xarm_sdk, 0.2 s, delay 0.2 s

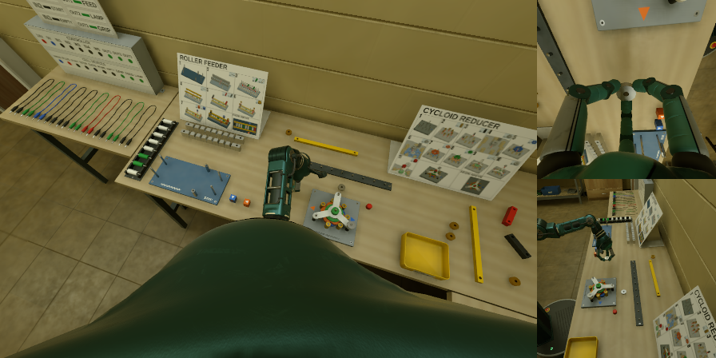R 503 -134 110, 0 0 -100, -54 84 0, 23, tips 0 -19 152, 17 10 152, -18 10 152. Base. Camera 95 -6 902, 48 -4 -88, -8 -100 0
arm.set_servo_cartesian([503.2, -134.0, 109.5, -179.7, 0.1, -147.3])
arm.set_gripper_position(130)
arm.move_thumb(0.0, -18.9, 152.0)
arm.move_index(16.6, 9.6, 151.9)
arm.move_middle(-18.0, 10.4, 151.7)
base.move(0.0, 0.0, 0.0)

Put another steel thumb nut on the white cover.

arm.set_servo_cartesian([503.3, -133.8, 109.9, -179.8, 0.2, -147.5])
arm.set_gripper_position(44)
arm.move_thumb(0.0, -7.9, 147.0)
arm.move_index(2.6, 1.6, 144.9)
arm.move_middle(-5.0, 2.4, 144.7)
base.move(-8.8, 0.1, -1.2)
